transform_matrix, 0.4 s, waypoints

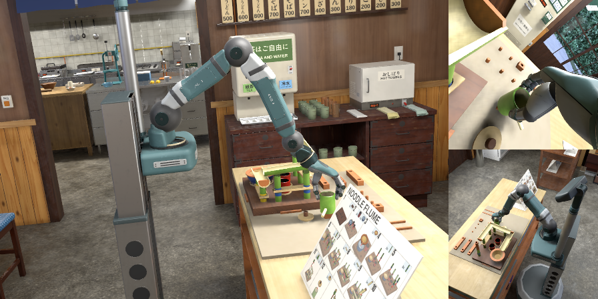R 596 -139 93, -1 -7 -100, 98 -17 0, 48, tips 16 15 125, 24 77 126, 7 78 125. Base. Camera 108 -1681 736, 8 96 -27, 99 -11 -8
matrix: 0.174 0.985 -0.014 0.596 0.982 -0.175 -0.073 -0.139 -0.074 -0.002 -0.997 0.093; gripper: 0.048; thumb: 0.016 0.015 0.125; index: 0.024 0.077 0.126; middle: 0.007 0.078 0.125
base: 0.000 0.000 0.000

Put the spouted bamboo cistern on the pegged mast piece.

matrix: 0.311 0.951 0.007 0.595 0.950 -0.311 0.020 -0.140 0.021 0.001 -1.000 0.093; gripper: 0.033; thumb: 0.017 0.022 0.124; index: 0.024 0.074 0.125; middle: 0.006 0.075 0.125
